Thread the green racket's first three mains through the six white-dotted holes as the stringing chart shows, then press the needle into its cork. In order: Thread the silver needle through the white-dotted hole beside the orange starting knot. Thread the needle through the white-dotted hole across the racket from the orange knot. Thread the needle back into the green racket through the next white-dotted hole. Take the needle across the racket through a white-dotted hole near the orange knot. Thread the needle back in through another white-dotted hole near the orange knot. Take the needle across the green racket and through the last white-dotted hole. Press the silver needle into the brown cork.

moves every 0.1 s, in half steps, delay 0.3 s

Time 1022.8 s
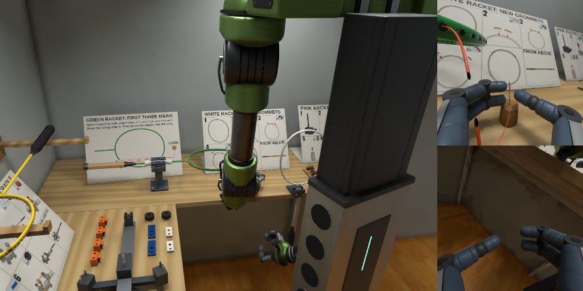C524 R552727518447522582560442555029t500477630i512522631m488522631e619624498 L541678580510497599599501490010t500514630i512487631m488487631e518622462

L502498501i500506500m500505500
Lt500494500i500506499m500505500
Lt500494500i500506499m500505500
L502500499t500499499i500501499m500501499
Lt500497498i500503499m500503499
Lt500496497i500504498m500503498
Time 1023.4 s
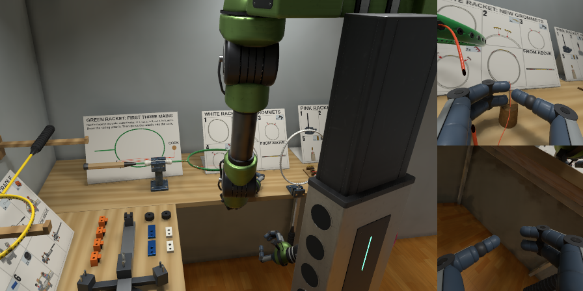C524 R552727518447522582560442555029t500477630i512522631m488522631e619624498 L541678580511497599599500489001t500510630i512492631m488491631e518622463

hold
Lm500502499
Lt500498499
Lm500502499
hold
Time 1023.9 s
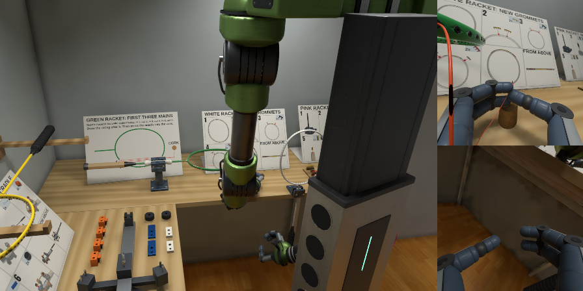C524 R552727518447522582560442555029t500477630i512522631m488522631e619624498 L541678580511497599599500489000t500505628i512496630m488495630e518622463

hold
Lt500500499i500500499m500500499
Lt500505501i500495501m500496501
Lt500508501i500493501m500494501
Li500493501
Lt500504501m500496501
Lm500498500
hold
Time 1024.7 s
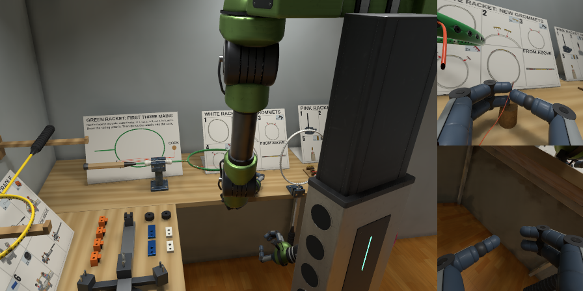C524 R552727518447522582560442555029t500477630i512522631m488522631e619624498 L541678580511497599599500489000t500509629i512492630m488492630e518622463

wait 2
L502498499496500501500
L501496502492500500500
L501496502488500501500
L501496502488500501500
hold
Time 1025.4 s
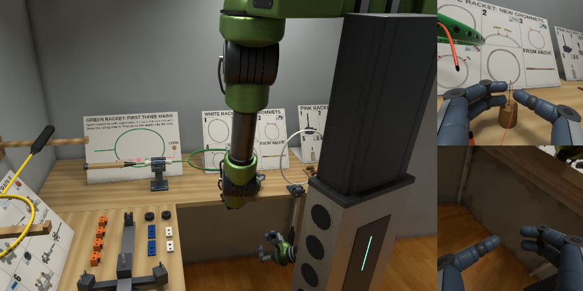C524 R552727518447522582560442555029t500477630i512522631m488522631e619624498 L541678581511497599599501489008t500513630i512488631m488488630e518622463

hold
hold
hold
hold
L500498500
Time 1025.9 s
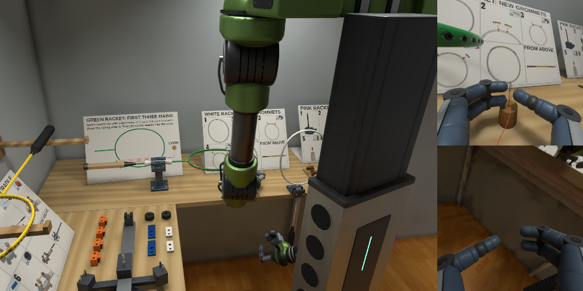C524 R552727518447522582560442555029t500477630i512522631m488522631e619624498 L541678581511504599599500489008t500513630i512488631m488488630e518623460

hold
hold
L500498500
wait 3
Lt500496500i500505500m500504500
L501498498t500495500m500505500
Lt500495500i500505500m500505500
Lt500495500i500505500m500505500
Lt500495500i500505500m500505500
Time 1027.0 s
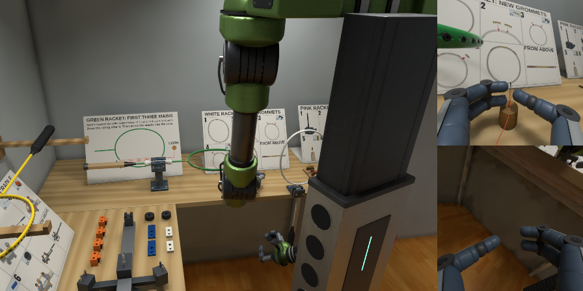C524 R552727518447522582560442555029t500477630i512522631m488522631e619624498 L541678582511504599599500489004t500511630i512490631m488490631e518623460

Lt500500499i500506500m500500499
Lt500498499i500502499m500502499
Lt500495497i500504497m500504498
hold
hold
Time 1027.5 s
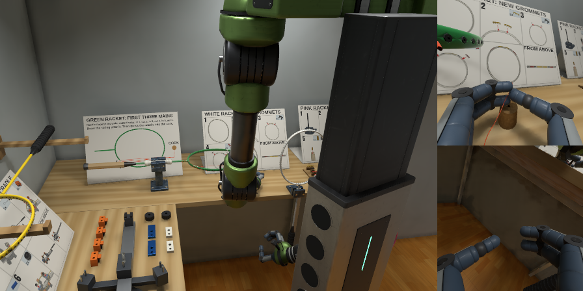C524 R552727518447522582560442555029t500477630i512522631m488522631e619624498 L541678581511504599599500489000t500507630i512495632m488494631e518623460

hold
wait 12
L501494502
L502490501
L502486501
L502484501
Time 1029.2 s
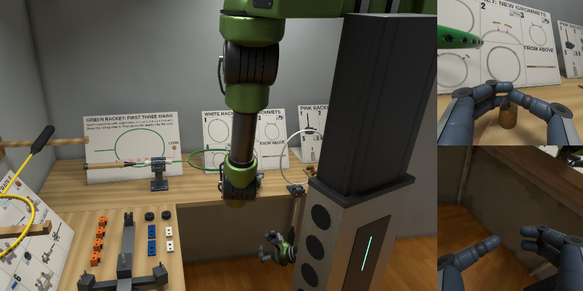C524 R552727518447522582560442555029t500477630i512522631m488522631e619624498 L541678581511504599599500489000t500505629i512496631m488495631e518623460

L501484502
L501486502
L501488502
L500488500
L500490500
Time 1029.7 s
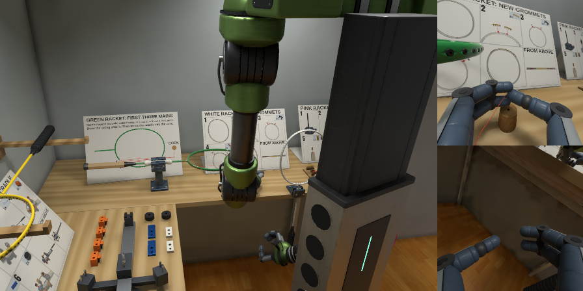C524 R552727518447522582560442555029t500477630i512522631m488522631e619624498 L541676581511504599599500489000t500504628i512496631m488495630e518623458

hold
hold
Lt500496498m500503499
Li500504497m500503498
Lt500495497m500504498
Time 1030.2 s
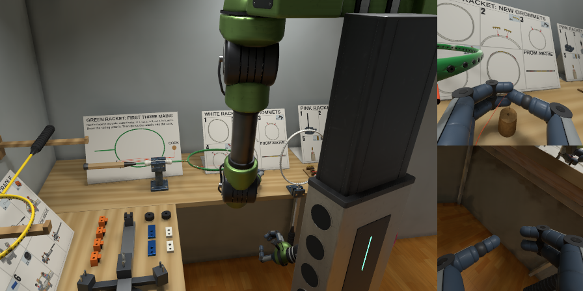C524 R552727518447522582560442555029t500477630i512522631m488522631e619624498 L541674582511504599599500489000t500504629i512496631m488496630e518623457

Li500505497
L501500496t500494496m500505497
L500502494i500506497
L500502492
hold
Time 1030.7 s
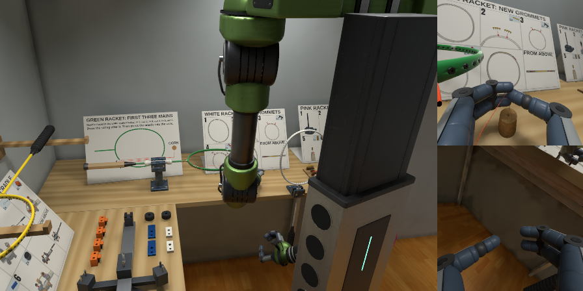C524 R552727518447522582560442555029t500477630i512522631m488522631e619624498 L541674582511504599599500489000t500504629i512496631m488496630e518623457

L500500492
hold
L498500492
L498500492
hold
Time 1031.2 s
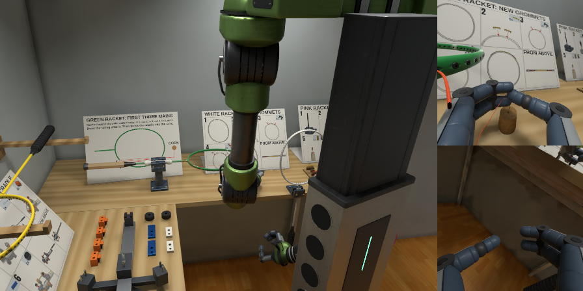C524 R552727518447522582560442555029t500477630i512522631m488522631e619624498 L541674581511504599599500489000t500504629i512496631m488496630e518623457

hold
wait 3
L500500500
hold
L500502500
hold
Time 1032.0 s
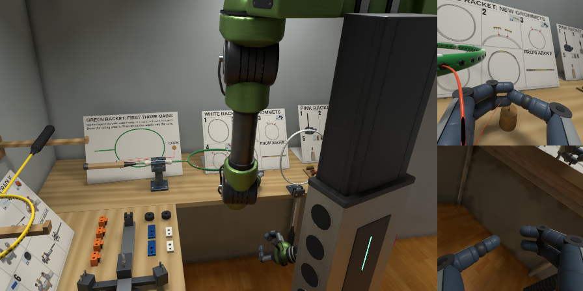C524 R552727518447522582560442555029t500477630i512522631m488522631e619624498 L541675580511504599599500489000t500504629i512496631m488496630e518623456

L501504498
L501504498
L501504498
L501504498
L500504500
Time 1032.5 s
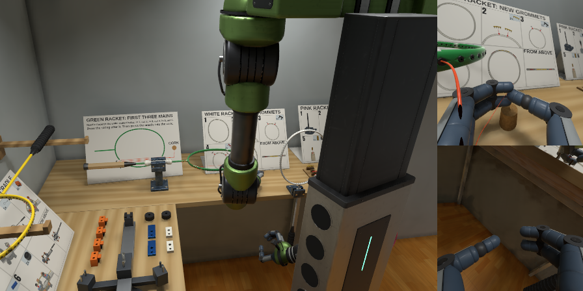C524 R552727518447522582560442555029t500477630i512522631m488522631e619624498 L541675580511504599599500489000t500504629i512496631m488496630e518623456

L500504500
L500504500
L499504498
L501506498t500497498i500503498m500502499
Lt500498499
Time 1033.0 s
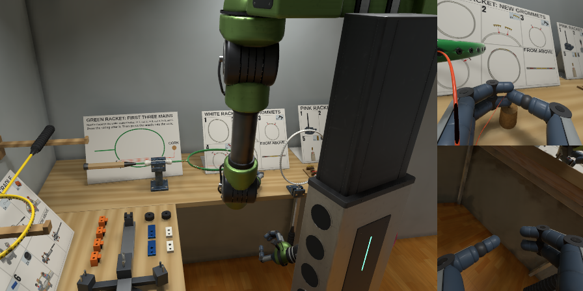C524 R552727518447522582560442555029t500477630i512522631m488522631e619624498 L541676580511504599599500489000t500504628i512496631m488496630e518623457

L501504498
hold
L500498500
hold
hold
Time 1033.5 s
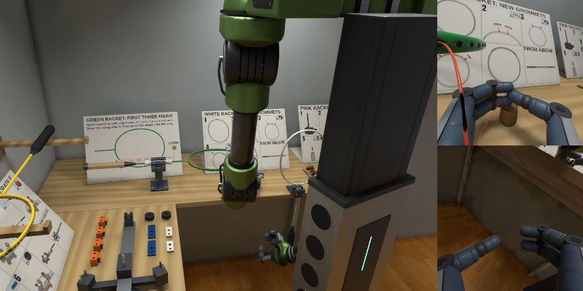C524 R552727518447522582560442555029t500477630i512522631m488522631e618624498 L541677580511503599599500489000t500504628i512496631m488496630e518623458

hold
Li500503498
hold
hold
L502500499
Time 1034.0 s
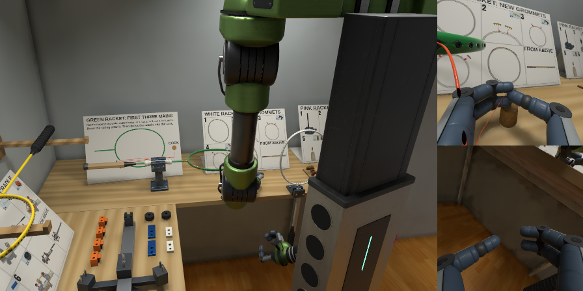C524 R552727518447522582560442555029t500477630i512522631m488522631e619624498 L541677580511504599599500489000t500504628i512496631m488496630e518623458

hold
hold
L500502500
L500502500
hold
L502502499
L502504501
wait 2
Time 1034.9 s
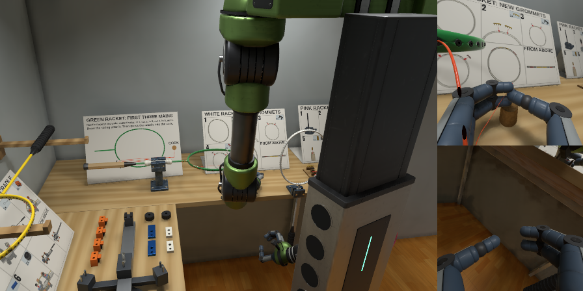C524 R552727518447522582560442555029t500477630i512522631m488522631e618624498 L541677580511503599599500489000t500504628i512496631m488497630e518623458

hold
L500500500
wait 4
Lt500499500i500501499m500501500
Lt500505500i500496499m500495500
Lt500510501i500491500m500490501
Lt500511501i500490500m500489501
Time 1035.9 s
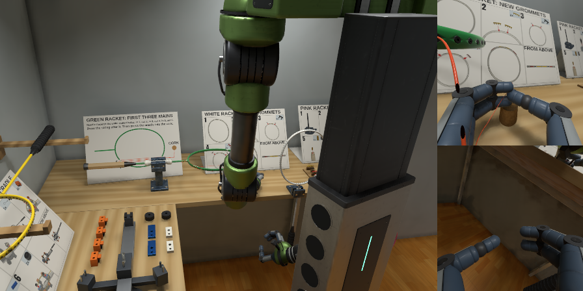C524 R552727518447522582560442555029t500477630i512522631m488522631e619624498 L541678580511504599599500489000t500504628i512496631m488497630e518623459

hold
L501498498
Lm500499500
hold
hold
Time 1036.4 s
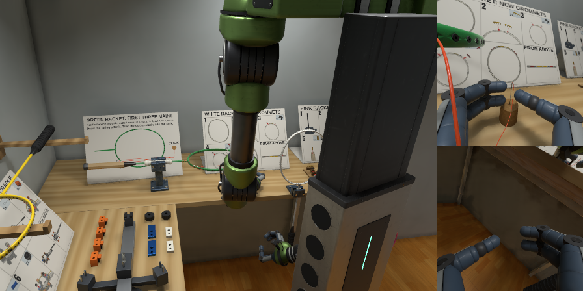C524 R552727518447522582560442555029t500477630i512522631m488522631e619624498 L541678580511504599599500489011t500515629i512487630m488486630e518623459

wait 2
L500498492t500505500i500495500m500495500
L498498484t500510500i500490500m500490500
L495496472
L495494464
L495494456
L496496452
L496496452
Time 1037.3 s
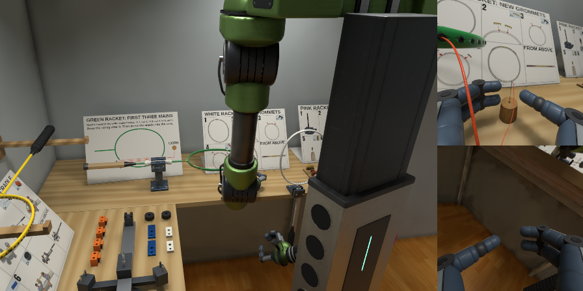C524 R552727518447522582560442555029t500477630i512522631m488522631e619624498 L540678579511504599599500489029t500524629i512478631m488478630e518623457

L496496452
L496496452
L496494452
L495494456
L494494462
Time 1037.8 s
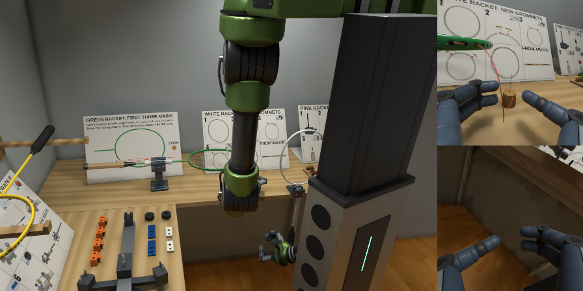C524 R552727518447522582560442555029t500477630i512522631m488522631e619624498 L540677570511504599599500489033t500526629i512475631m488475631e518624447

L495496474
hold
hold
hold
hold
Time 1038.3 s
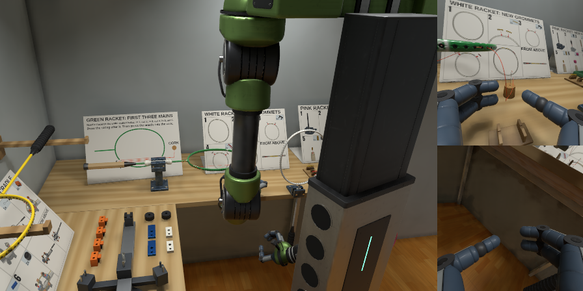C524 R552727518447522582560442555029t500477630i512522631m488522631e619624498 L538676562511504599599500489033t500526629i512475631m488475631e518624439

L500496485
L498492469
L494490446
L491486426
L489484410
